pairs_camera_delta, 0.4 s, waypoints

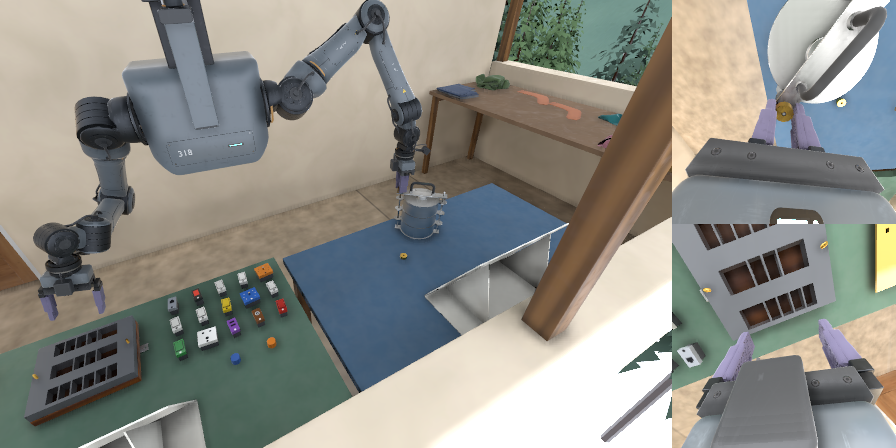R -676 226 868, -8 91 41, -93 7 -35, 94. L 245 -139 1245, 3 80 60, 19 58 -79, 24. Base. Camera 835, -3 -80 -60

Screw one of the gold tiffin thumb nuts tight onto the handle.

R: position x=+0 y=+0 z=+0 | L: position x=+0 y=+0 z=+0 rotation rx=+1.3 ry=+39.5 rz=+29.7 grip=-24 | base forward=+0 left=+0 turn_left=+0.0
